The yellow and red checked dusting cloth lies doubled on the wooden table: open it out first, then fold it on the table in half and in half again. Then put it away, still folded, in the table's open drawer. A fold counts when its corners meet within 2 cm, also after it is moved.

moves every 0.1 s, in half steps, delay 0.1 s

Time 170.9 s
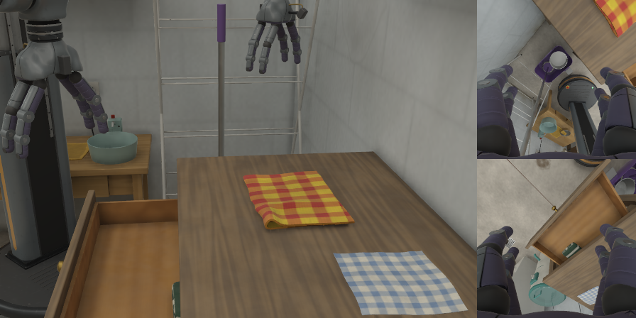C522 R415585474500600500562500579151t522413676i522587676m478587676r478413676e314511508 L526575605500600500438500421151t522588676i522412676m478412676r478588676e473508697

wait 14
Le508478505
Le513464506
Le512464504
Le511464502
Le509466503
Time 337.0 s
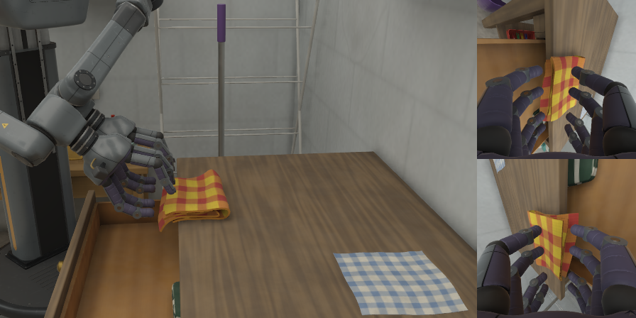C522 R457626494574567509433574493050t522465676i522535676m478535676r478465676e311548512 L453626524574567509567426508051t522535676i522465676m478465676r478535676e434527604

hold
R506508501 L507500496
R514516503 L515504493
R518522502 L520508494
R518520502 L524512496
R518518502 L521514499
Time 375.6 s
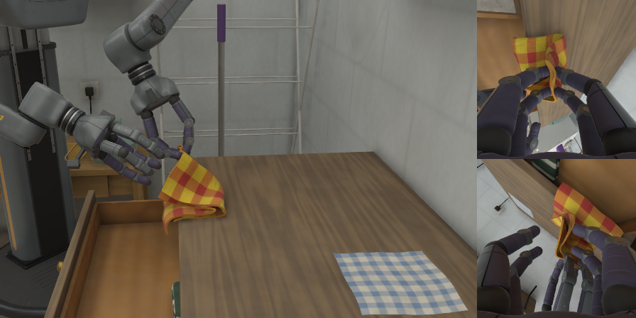C522 R452613502586548485478562575057t522462676i522538676m478538676r478462676e301531506 L469609522549585481587454516001t522502676i522482676m478483676r478504677e465514629

hold
hold
hold
R504502514502500496500
R509506525506502491500
R514510529506504491500
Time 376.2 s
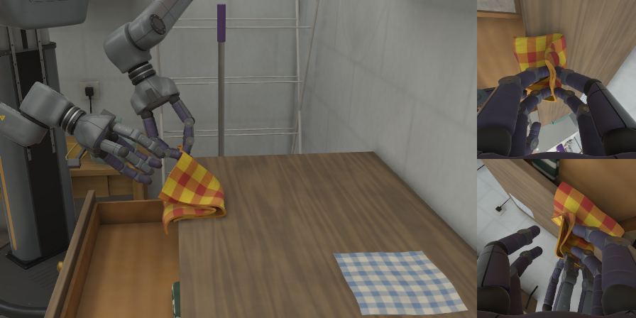C522 R452613502586548485479562575057t522462676i522538676m478538676r478462676e301532506 L469609522549585481587454516001t522502676i522482676m478483676r478504677e465514629

R521510525
R527510516501500497500
R530512507
R531512499
R533510495
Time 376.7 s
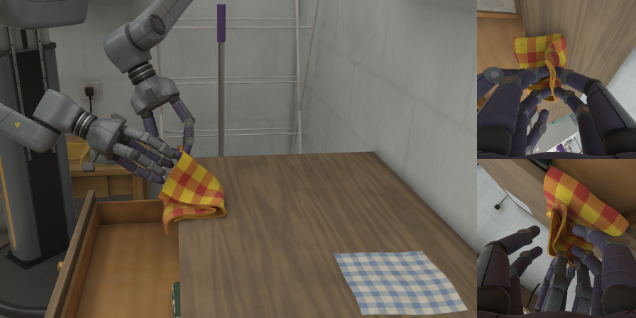C522 R459616508589544485483560578057t522462676i522538676m478538676r478462676e306539508 L469609522549585481587454516001t522502676i522482676m478483676r478504677e465514629

R533508495
R530506490
R517500482
R506494477
R499494484
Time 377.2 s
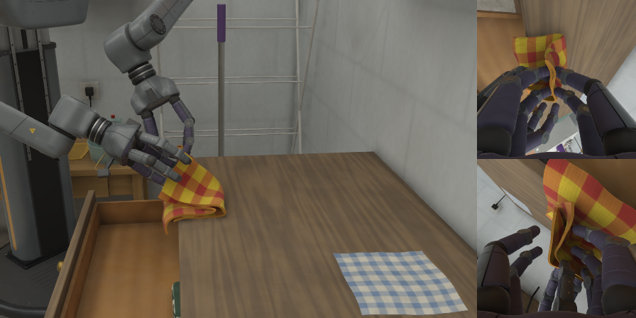C522 R467618506589544485483561578057t522462676i522538676m478538676r478462676e313542509 L469609522549585481587454516001t522502676i522482676m478483676r478504677e465514629

hold
hold
hold
hold
R504496495491490504500 L497502499
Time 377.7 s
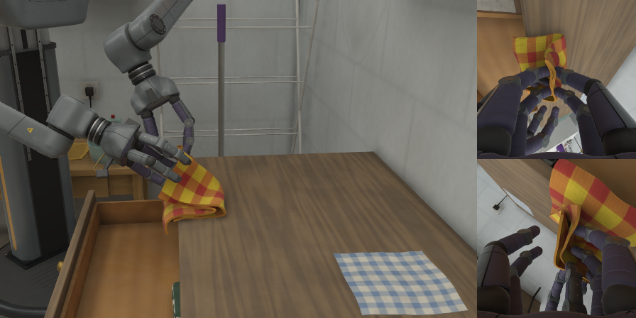C522 R467617504589544485483560578057t522462676i522538676m478538676r478462676e312542508 L469609522549585481587454516001t522502676i522482676m478483676r478504677e465514629

R505494490480480506500 L493506500499500498500
R504494488477478505500 L493508500
R500498493477478505500 L493508500501500497500
R500498493477476505500 L492508498502498496500
R500500496477476505500 L489510498502498496500
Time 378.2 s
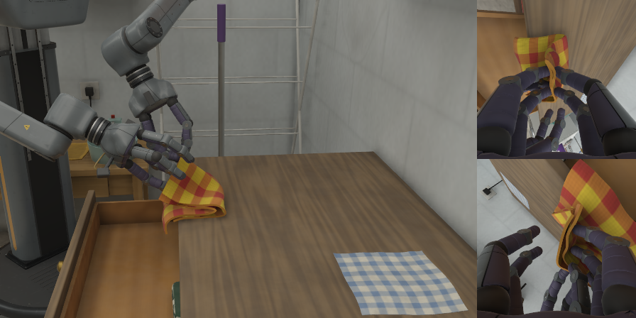C522 R468616502589545491470571563057t522462676i522538676m478538676r478462676e312544509 L468611522550584480587453516001t522502676i522482676m478483676r478504677e464515628

R497504495476478504500 L490512499502498496500
R498500497477478501500 L490514499503498493500
R496502498477478501500 L490516499503500493500
R499502498477478501500 L487516499503500493500
R499504498477476501500 L487516499505498492500
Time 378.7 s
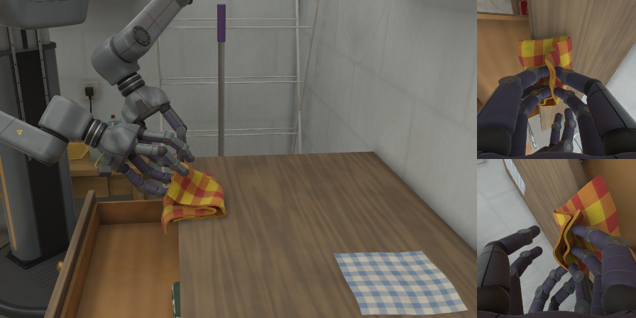C522 R467617501588548501456582537057t522462676i522538676m478538676r478462676e309554516 L465615521554582483584448516001t522502676i522482676m478483676r478504677e461517624

R498504497478476500500 L489518498506498494500
R496506498478476500500 L489518498506498494500
R495508496478476500500 L489518498505496492500
R494510499480476499500 L484518498505498492500
R493510497480478499500 L487518499505498492500
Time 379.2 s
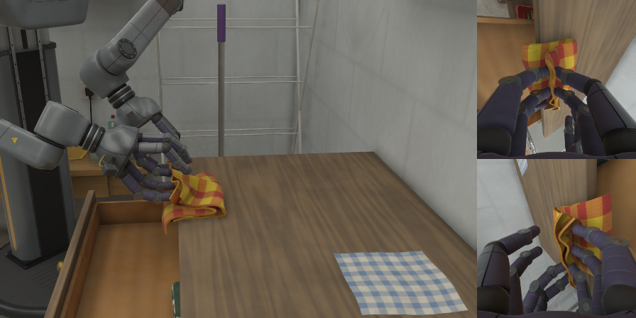C522 R466618500587549511450586508057t522462676i522538676m478538676r478462676e310559520 L462619521560579488580442515001t522502676i522482676m478483676r478504677e455520618

R496506500488486500500
L497502499502500499500
L501500502
R500500500500500500500
hold
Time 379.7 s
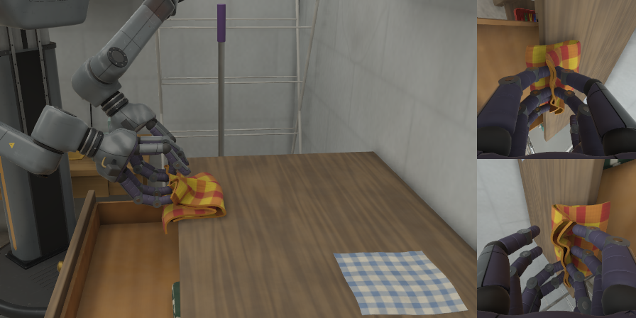C522 R465620500585550516450587495057t522462676i522538676m478538676r478462676e311561521 L460622520562578491578439514001t522502676i522482676m478483676r478504677e451522615

hold
hold
hold
R507500507499500503500 L500498504
R510502512500500507500 L499498506
R513502513499500510500 L499500506
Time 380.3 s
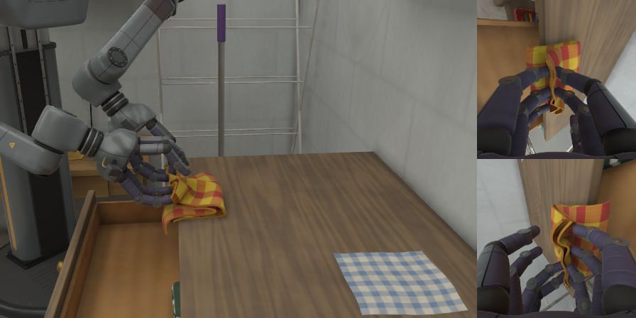C522 R465620501585551516450586494057t522462676i522538676m478538676r478462676e311560520 L460622521562578491578439514001t522502676i522482676m478483676r478504677e451522616

R514500510498500508500 L502500506
R514498507497500507500 L500500504
R515500505499500506500 L499500503
hold
R503500501
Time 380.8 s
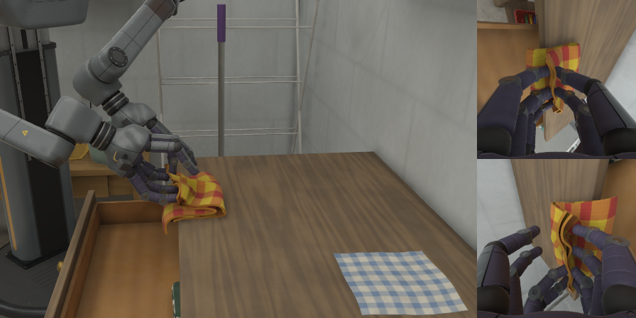C522 R469621503581557515444582494057t522462676i522538676m478538676r478462676e316557517 L460622522562578491578439514001t522502676i522482676m478483676r478504677e452522616

hold
hold
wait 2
R497504499
R494508499
R497510499499500503500
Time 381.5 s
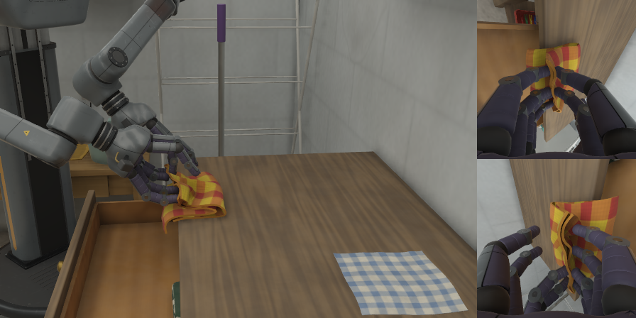C522 R469621503581557515443582494057t522462676i522538676m478538676r478462676e316557517 L460622522562578491578439514001t522502676i522482676m478483676r478504677e452522616

R503510501500500504500
R507506500
R508504502
hold
hold
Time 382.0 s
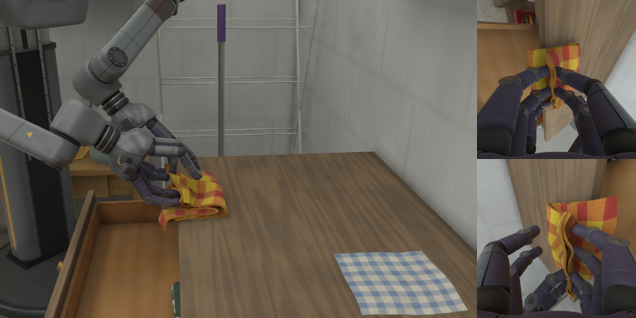C522 R470623503580558515442581494057t522462676i522538676m478538676r478462676e318557517 L460622522562578491578439514001t522502676i522482676m478483676r478504677e452522616

hold
hold
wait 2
R501502502499500506500t500503500i500498500m500498500r500502500
R501502502498500511500t500506500i500495500m500495500r500505500
R502502499497500514500m500495500
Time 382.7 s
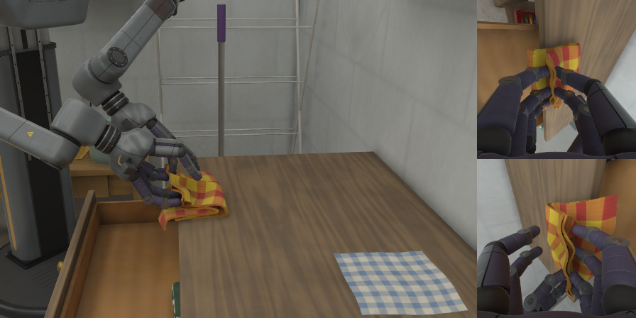C522 R470624503579560515440580494056t522463676i522538676m478538676r478462676e319556516 L460622522562578491578439514001t522502676i522482676m478483676r478504677e452522616

R500504500498498516500t500506500i500495500m500495500r500505500
R500504500500500514500t500506500i500495500m500495500r500505500
R500506500500500514500t500506500i500495500m500495500r500505500
R500504500500500514500t500506500i500495500m500495500r500505500
R500504500499500513500t500506500i500496500m500495500r500505500
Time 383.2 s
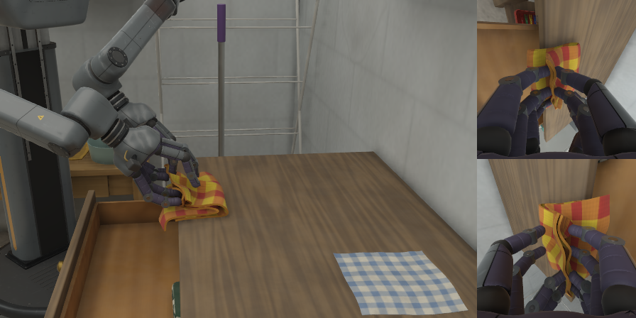C522 R470625503570570514430571492038t522473676i522530676m478530676r478470676e323551513 L460622522562578491578439514001t522502676i522482676m478483676r478504677e452522616

R498504501t500506500i500496501m500495500r500505500
R496504500t500506500i500496501m500495500r500505500
R494504499t500506500i500495500m500495500r500505500
R496504500t500506500i500494500m500495500r500505500
R496504500t500506500i500494500m500495500r500505500
